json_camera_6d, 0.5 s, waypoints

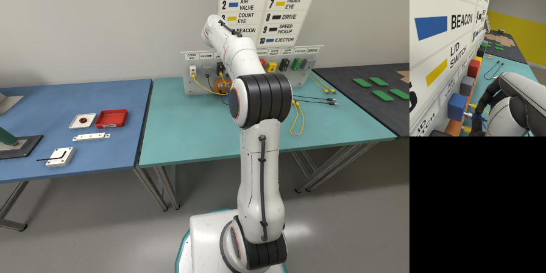R 166 -326 810, -2 33 94, 100 -2 3, 0, tips 24 50 155, 26 79 157, 10 64 89, -14 61 79, -31 59 72. Base. Head -8 49. Camera 1386, 0 -66 -75
{"arm": {"position": [0.166, -0.326, 0.810], "rotation": [-0.032, -0.943, 0.332, 0.999, -0.024, 0.030], "gripper": 0.000, "thumb": [0.024, 0.050, 0.155], "index": [0.026, 0.079, 0.157], "middle": [0.010, 0.064, 0.089], "ring": [-0.014, 0.061, 0.079], "little": [-0.031, 0.059, 0.072]}, "base": [0.000, 0.000, 0.000], "head": [-0.135, 0.849]}

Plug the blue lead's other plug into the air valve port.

{"arm": {"position": [0.165, -0.328, 0.813], "rotation": [-0.031, -0.943, 0.332, 0.999, -0.023, 0.030], "gripper": 0.000, "thumb": [0.026, 0.061, 0.150], "index": [0.028, 0.069, 0.152], "middle": [0.010, 0.064, 0.089], "ring": [-0.014, 0.062, 0.079], "little": [-0.031, 0.059, 0.071]}, "base": [0.000, 0.000, 0.000], "head": [-0.133, 0.849]}
